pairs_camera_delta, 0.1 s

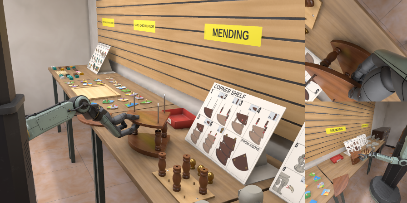R -70 84 1270, 84 -22 49, 6 95 32, 5, tips 19 42 148, 31 65 151, 9 66 149, -13 50 69. Base. Camera 576, 0 -96 -29

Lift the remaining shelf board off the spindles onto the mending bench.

position x=+0 y=-8 z=-1 rotation rx=+0.2 ry=+0.0 rz=-0.4 grip=-5 thumb thumb_x=+8 thumb_y=+51 thumb_z=-29 index index_x=-7 index_y=-29 index_z=-15 middle middle_x=-2 middle_y=-23 middle_z=-15 ring ring_x=+0 ring_y=+1 ring_z=-2 | base forward=+0 left=+0 turn_left=+0.0
